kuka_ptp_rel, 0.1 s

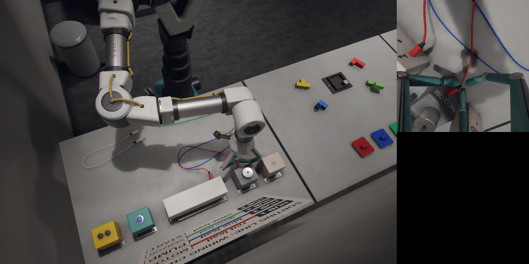R joints 83 28 -86 102 72 -90 -35, 627 -43 12, 12 -1 -99, -32 95 -4, 14, tips 0 -14 167, 12 7 167, -11 7 167. Torso joints 280. Base. Camera 815 -343 910, -36 23 -90, 45 89 5

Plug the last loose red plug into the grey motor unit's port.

GRIP(16.1)
SET_thumb({thumb_x 0.0, thumb_y 1.2, thumb_z 0.1})
SET_index({index_x -1.4, index_y -0.4, index_z 0.0})
SET_middle({middle_x 1.2, middle_y -0.3, middle_z -0.1})
